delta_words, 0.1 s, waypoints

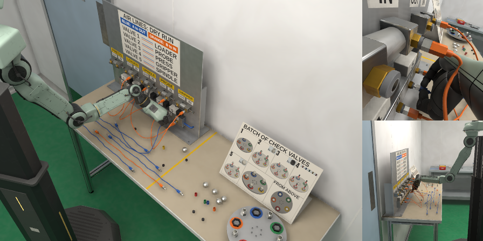R -82 1400 1427, 30 93 23, 70 -5 -71, 0, tips 19 44 129, 24 68 133, 8 55 75, -13 52 67. Base. Camera 1464, 0 70 71, 100 0 0

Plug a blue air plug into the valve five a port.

R right 9 up 4 away 12 tipaway 0t506520489i504480487m500499500r500500500 B500500500
